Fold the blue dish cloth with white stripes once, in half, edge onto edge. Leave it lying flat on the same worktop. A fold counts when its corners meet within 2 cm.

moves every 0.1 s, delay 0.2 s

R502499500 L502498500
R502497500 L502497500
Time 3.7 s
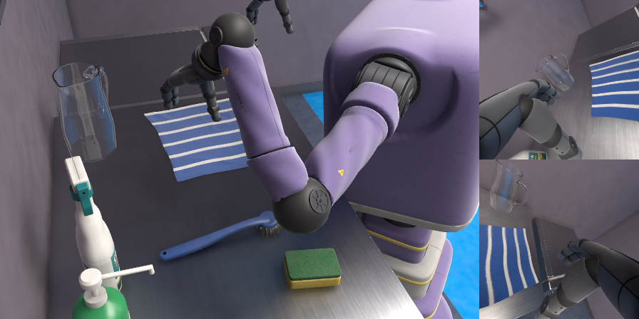C538 R522624541501600500413501549083t517489604i526592607m507592607e570592600 L481627450500600500587500451083t517511604i526408607m507408607e529635393

R502492500e503491499 L502492500e500494500
R503486500e506483499 L503486500e501487500
R503480500500500501500e507478498 L503480500500500501500e502481499
R502477501e507476498 L502476500e502475498
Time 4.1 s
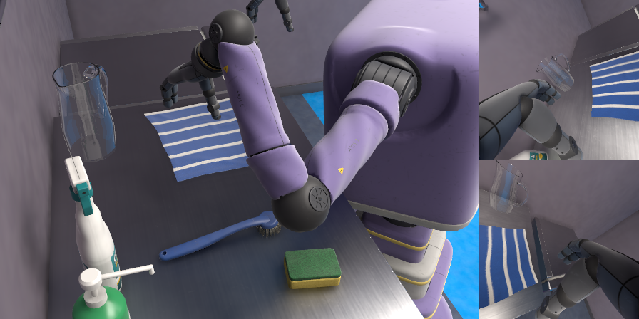C538 R522621541501600500413501549083t517489604i526592607m507592607e571588599 L481624450500600500587500451083t517511604i526408607m507408607e529632393

R501473501e508474497 L502472500e503469497
R502476500e506477497 L502476501e503473497
R502480501e505480498 L502480501e503477498
R501480501e504481498 L501480500e503477498
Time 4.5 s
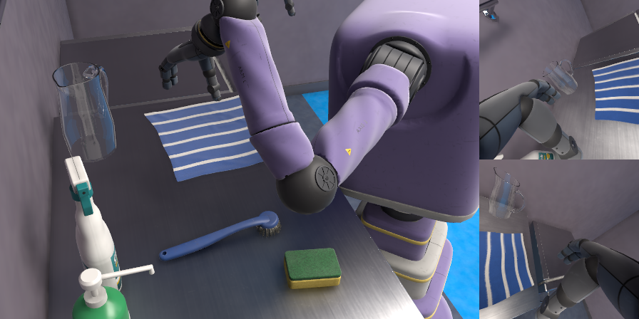C538 R522610541500600500413500549083t517489604i526592607m507592607e574577598 L482613450500600500587500451083t517511604i526408607m507408607e530620392

R501479500e504480498 L501479500e504476498
R502478500e504478497 L502478501e504475498
R502478501e505478498 L502478501e503474498
R502480501e504480498 L501479500e503476498
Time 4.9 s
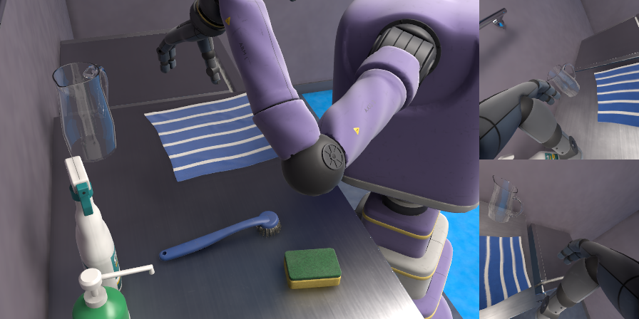C538 R522601541500600500413500549083t517489604i526592607m507592607e577567597 L482604450500600500587500451083t517511604i526408607m507408607e532610391

R501480501e503481498 L501479500e503476498
R501480500e503480498 L502479501e503476498
R502479500e503479498 L502478501e503475498
R502478501e503478498 L502478500e503474498
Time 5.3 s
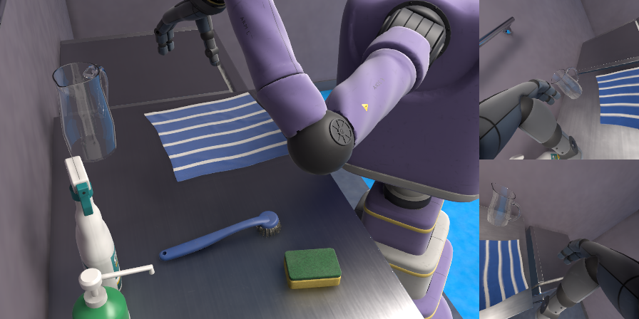C538 R522592541500600500413500549083t517489604i526592607m507592607e578558597 L481596450500600500587500451083t517511604i526408607m507408607e533599390

R501478501e503478498 L501478500e503474498
R501478501e503478498 L501478501e503473498
R501479501e503479498 L502479501500500500500e502476499
R502484501e502482499 L502484501e501483500
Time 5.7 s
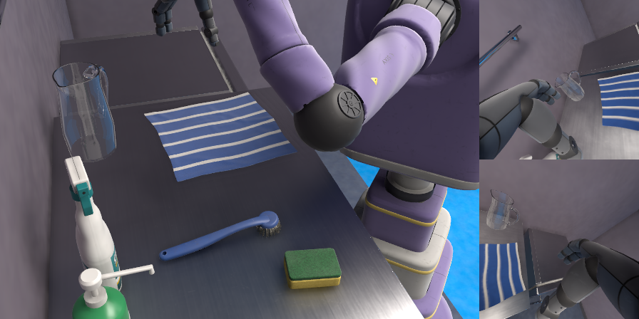C538 R522583541500600500413500549083t517489604i526592607m507592607e580548596 L481586450500600500587500451083t517511604i526408607m507408607e534588389

R502490501e501486499 L501489501e500491501
hold
L502498500
hold
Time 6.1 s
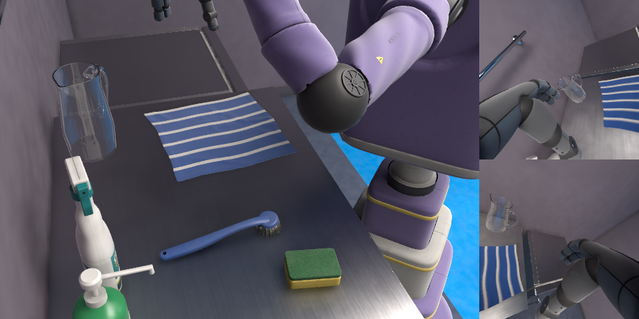C538 R522579541500600500413500549083t517489604i526592607m507592607e581542596 L481582451500600500587500451083t517511604i526408607m507408607e534583390

R502497500
R502497500
L502500501t500495501i500506500m500506500
L501509503500497500500t500489501i500512500m500512500
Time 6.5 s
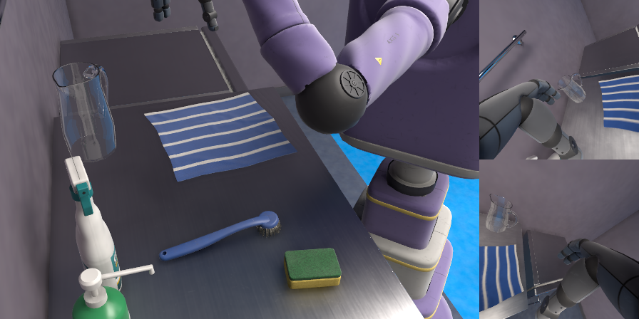C538 R522579541500600500413500549083t517489604i526592607m507592607e581542596 L481582450500600500587500451083t517511604i526408607m507408607e534583390

L499521505500493500500t500488501i500512500m500512500
L497534508500490500500t500487500i500512500m500512500
L496545511500487500500t500488500i500512500m500512500
L495549512500486500500t500496500i500503500m500502500
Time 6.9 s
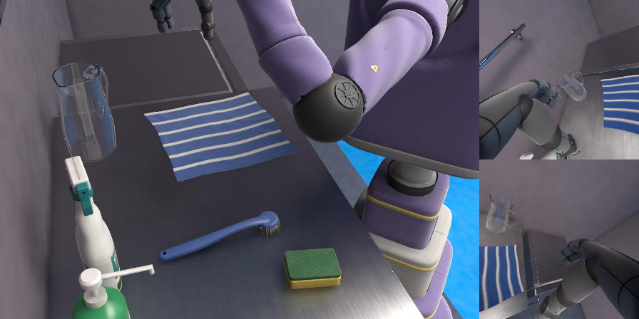C538 R522579541500600500413500549083t517489604i526592607m507592607e581542596 L479594453500600500592500462058t517496606i526423607m507423607e534591391

L496549512500486500500t501484499i500511498m500506499
L496550512499486501500t500495500i500503500m500502500
L496549512499486501500t501483498i500512498m500507499
L496549512500486500500t499502500i500501500m500500501
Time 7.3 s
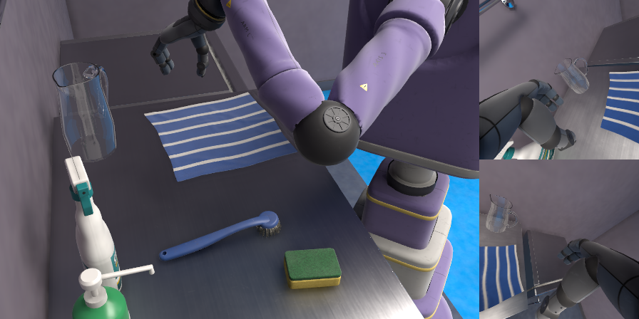C538 R522579541500600500413500549083t517489604i526592607m507592607e581542596 L477617458500600500598500483040t517485605i526430606m507430606e535602394

L495549512501486500500t499505500m500500501
L495549512500486501500m500498501
L495550512500486501500
L495549512500486500500
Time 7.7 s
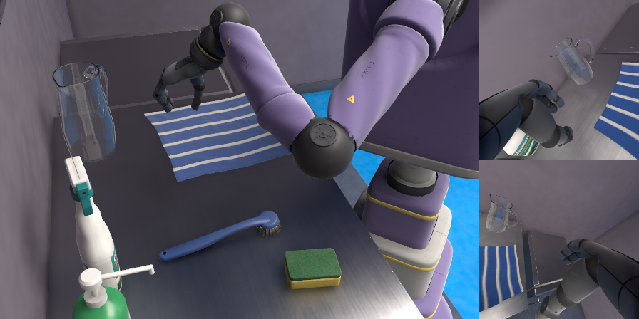C538 R522579541500600500413500549083t517489604i526592607m507592607e581542596 L474637463500600500600500502040t517487605i526431606m507431606e535613400

L495549512500486500500
L495549512500486501500
L495547512500487501500
L496538510500489500500
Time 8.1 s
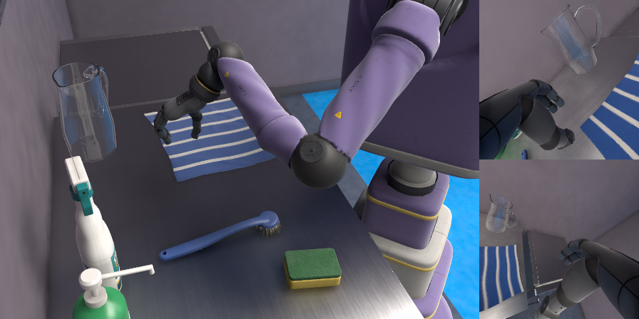C538 R522579541500600500413500549083t517489604i526592607m507592607e581542596 L471663469500600500597500526042t516489605i526431606m507431606e537627411

L497527507500492500500
L499513503500496501500
hold
hold
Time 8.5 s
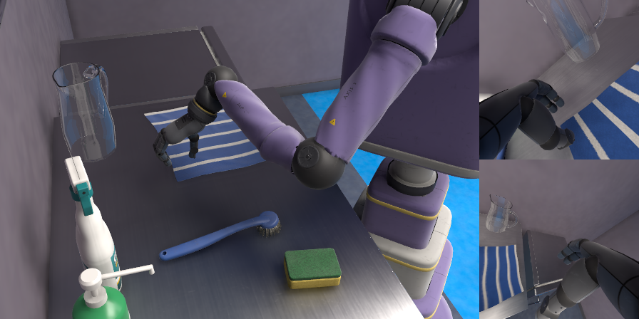C538 R522579541500600500413500549083t517489604i526592607m507592607e581542596 L469673471500600500594500535042t516489605i526431606m507431606e539634418

L502498500
hold
hold
L502497500
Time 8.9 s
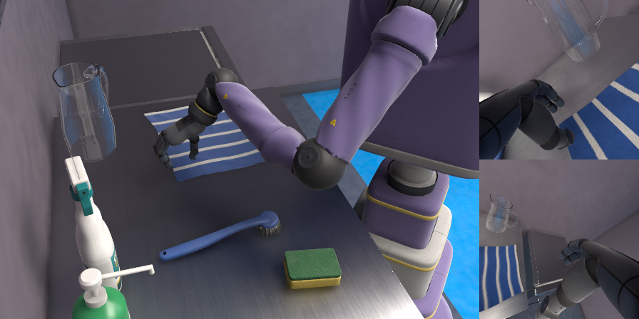C538 R522579541500600500413500549083t517489604i526592607m507592607e581542596 L469673471500600500594500535042t516489605i526431606m507431606e539634418

L502496500
hold
hold
hold
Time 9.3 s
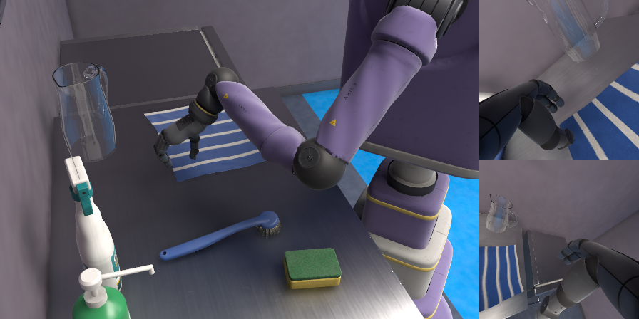C538 R522579541500600500413500549083t517489604i526592607m507592607e581542596 L469672471500600500594500535042t516489605i526431606m507431606e539634418

L502507500
L503516501
L503516501
L502512501
L501508500
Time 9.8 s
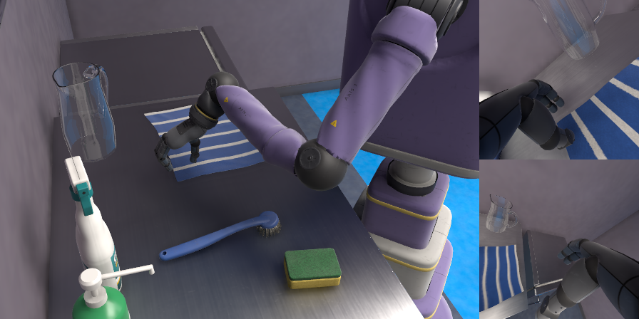C538 R522579541500600500413500549083t517489604i526592607m507592607e581542596 L470677471500600500594500535042t516489605i526431606m507431606e540635419

L501505500
hold
hold
Lt501500500
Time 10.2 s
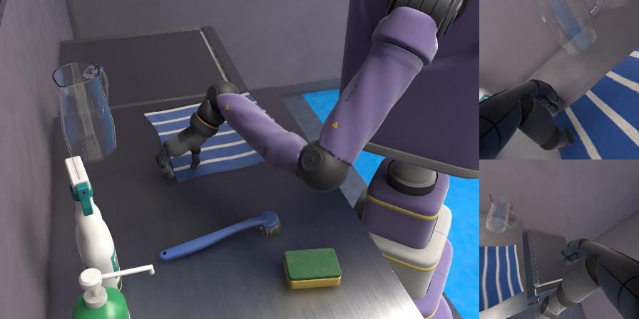C538 R522579541500600500413500549083t517489604i526592607m507592607e581542596 L470681471500600500594500535042t516489605i526431606m507431606e541636419

hold
Lt501494500i500505500m500505500
L503500501
Li500505500m500505500
L503500501t500496500i500505500m500505500
L504500501t500496500i500505500m500505500
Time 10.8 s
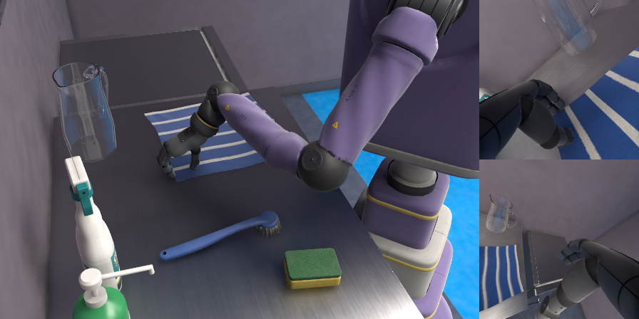C538 R522579541500600500413500549083t517489604i526592607m507592607e581542596 L470681471500600500594500535034t517485605i526436607m507436607e541636419

L505500502i500505500m500505500
L505500502t500496500i500505500m500505500
L505500501t500496500i500505500m500505500
L505500501i500505500m500505500
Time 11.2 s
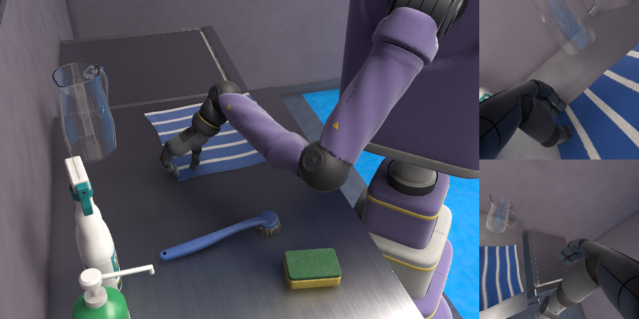C538 R522579541500600500413500549083t517489604i526592607m507592607e581542596 L471681472500600500594500535024t516481605i526441607m507441607e542636419

L504500501t500497500i500505500m500505500
L504500502t500497500i500505500m500505500
L505500502t500497500i500505500m500505500
L505500501t500497501i500505500m500505500
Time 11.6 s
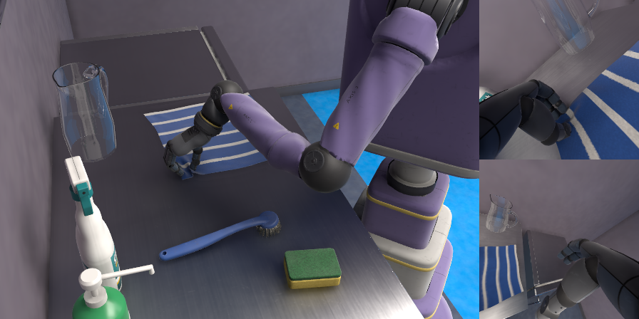C538 R522579541500600500413500549083t517489604i526592607m507592607e581542596 L472680472500600500594500535015t516477605i526447607m507447607e542637419

L505500501t500497501i500505500m500505500
L505500501t500497500i500505500m500505500
L505500502t500495500i500505500m500505500
L505500502t500495500i500505500m500505500
